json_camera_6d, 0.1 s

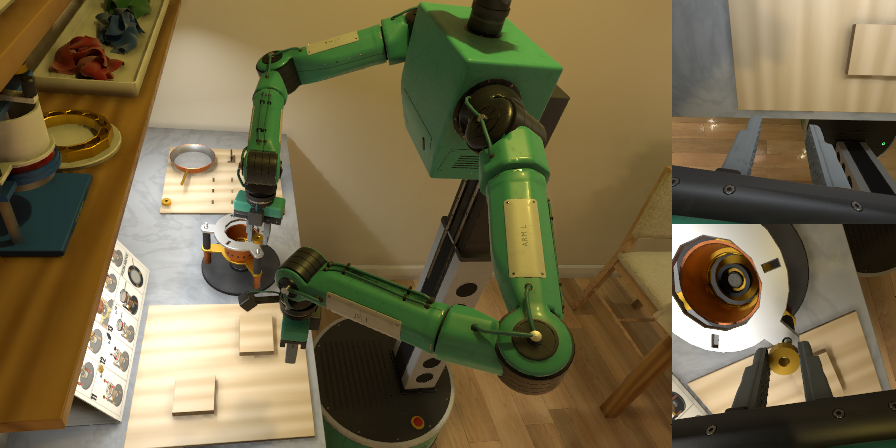R -191 33 1198, -14 74 65, 98 19 0, 27. L -87 240 960, -14 75 64, 1 -65 76, 42. Base. Camera 1015, 14 -75 -65
{"right": {"position": [-0.191, 0.033, 1.198], "rotation": [0.122, -0.642, 0.757, 0.982, 0.189, 0.002], "gripper": 0.027}, "left": {"position": [-0.087, 0.240, 0.960], "rotation": [-0.990, -0.118, -0.082, 0.015, -0.650, 0.760], "gripper": 0.042}, "base": [0.000, 0.000, 0.000]}

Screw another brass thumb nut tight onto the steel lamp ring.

{"right": {"position": [-0.189, 0.042, 1.197], "rotation": [0.124, -0.640, 0.758, 0.982, 0.191, 0.001], "gripper": 0.017}, "left": {"position": [-0.087, 0.240, 0.960], "rotation": [-0.990, -0.118, -0.082, 0.015, -0.649, 0.760], "gripper": 0.042}, "base": [0.000, 0.000, 0.000]}
